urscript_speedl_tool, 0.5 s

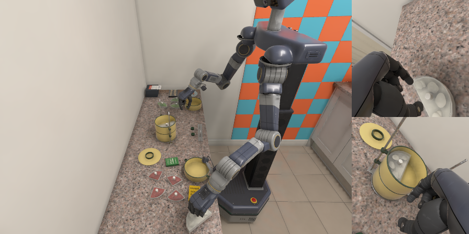R 41 679 1048, 0 100 0, -94 0 -34, 16, tips 15 25 124, 15 69 125, 7 43 75, -10 40 66, -21 39 60. L 71 771 409, 0 100 0, 88 0 48, 19, tips 15 -23 124, 15 -71 125, 6 -43 74, -10 -40 66, -21 -39 60. Base. Camera 872, -2 58 81, 100 3 0

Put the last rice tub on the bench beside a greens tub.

speedl(in_tool([0.065, 0.135, -0.006, 0.00, 0.00, -0.08]), a=5) # right
rq_move(211) # right
set_thumb([0.000, 0.000, 0.000]) # right
set_index([0.000, 0.000, 0.000]) # right
set_middle([0.000, 0.000, 0.000]) # right
set_ring([0.000, 0.000, 0.000]) # right
set_little([0.000, 0.000, 0.000]) # right
speedl(in_tool([0.000, 0.000, 0.000, 0.00, 0.00, 0.00]), a=5) # left
rq_move(204) # left
set_thumb([0.000, 0.000, 0.000]) # left
set_index([0.000, 0.000, 0.000]) # left
set_middle([0.000, 0.000, 0.000]) # left
set_ring([0.000, 0.000, 0.000]) # left
set_little([0.000, 0.000, 0.000]) # left
set_base([0.000, 0.000, 0.000])
